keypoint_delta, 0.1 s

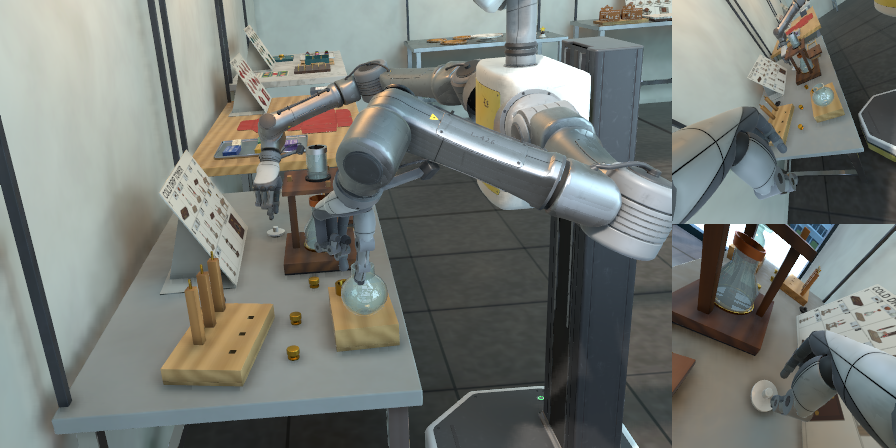R -233 653 1871, 0 100 0, -23 0 -97, 16, tips 15 28 134, 16 74 136, 6 47 80, -11 44 71. L -7 412 906, 0 100 0, 47 0 -88, 20, tips 14 -25 134, 16 -77 135, 7 -47 80, -11 -44 71. Base. Camera 727, -3 35 94, 100 7 0

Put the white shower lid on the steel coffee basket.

R499513499500501495502500504t500500500i500500500m500500500r500499500 L500500500498500504502500496t500500500i500500500m500500500r500500500 B500500500
